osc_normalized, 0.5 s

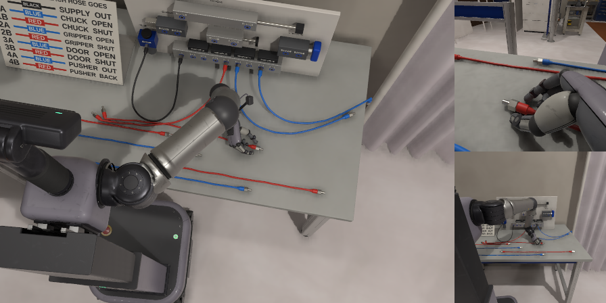R 311 -437 790, -18 -72 -67, -97 22 2, 14, tips 15 21 104, 13 58 105, 5 36 63, -8 34 55. Base. Camera -178 -425 2281, 30 4 -95, 9 -100 -2

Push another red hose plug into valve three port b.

[-0.002, -0.024, 0.005, -0.029, -0.086, -0.018, 0.99, 0.019, 0.104, -0.021, 0.012, -0.088, -0.021, 0.000, 0.000, -0.020, 0.000, 0.000, -0.017, 0.000, 0.000, 0.000]
